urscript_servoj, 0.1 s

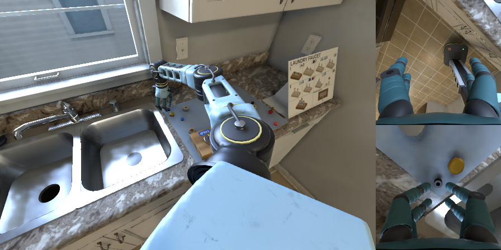R joints 76 63 -87 47 -88 78 64, 493 -580 37, 0 0 -100, -17 98 0, 26, tips 19 -22 131, 19 21 131, -19 21 131, -19 -21 131. L joints 4 119 21 117 -52 96 -56, 350 320 330, 0 0 -100, 0 -100 0, 112, tips 19 66 131, 19 -66 131, -19 -66 131, -19 66 131. Torso joints 781. Base. Head -63 47. Camera 89 -72 566, 31 -61 -73, -89 -45 0
servoj([1.3195, 1.1057, -1.5220, 0.8264, -1.5352, 1.3644, 1.1112]) # right
rq_move(195) # right
set_thumb([0.019, -0.022, 0.131]) # right
set_index([0.019, 0.021, 0.131]) # right
set_middle([-0.019, 0.021, 0.131]) # right
set_ring([-0.019, -0.021, 0.131]) # right
servoj([0.0754, 2.0832, 0.3610, 2.0478, -0.9122, 1.6814, -0.9794]) # left
rq_move(0) # left
set_thumb([0.019, 0.066, 0.131]) # left
set_index([0.019, -0.066, 0.131]) # left
set_middle([-0.019, -0.066, 0.131]) # left
set_ring([-0.019, 0.066, 0.131]) # left
set_torso([0.781])
set_base([0.000, 0.000, 0.0000])
set_head([-1.0985, 0.8209])

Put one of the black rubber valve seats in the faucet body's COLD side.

servoj([1.3008, 1.0984, -1.5223, 0.8161, -1.5281, 1.3464, 1.1063]) # right
rq_move(194) # right
set_middle([-0.019, 0.022, 0.131]) # right
set_ring([-0.019, -0.022, 0.131]) # right
